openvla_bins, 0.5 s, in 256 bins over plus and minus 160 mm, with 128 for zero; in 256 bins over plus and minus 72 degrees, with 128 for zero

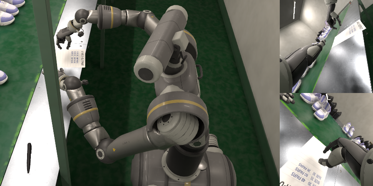R -389 -237 1584, -11 68 73, -99 0 -15, 11, tips 17 23 105, 18 56 105, 5 37 62, -9 34 56, -18 33 50. L -380 -43 1431, -36 43 83, 52 83 -20, 25, tips 47 -87 63, 23 -121 81, 4 -127 88, -15 -122 82, -33 -104 71. Camera 1910, 11 -68 -73

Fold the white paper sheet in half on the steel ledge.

126 138 139 128 128 128 36 128 128 128 128 128 128 128 128 128 128 128 128 128 128 128 125 138 139 128 127 127 77 128 128 128 128 128 128 128 128 128 128 128 128 128 128 128
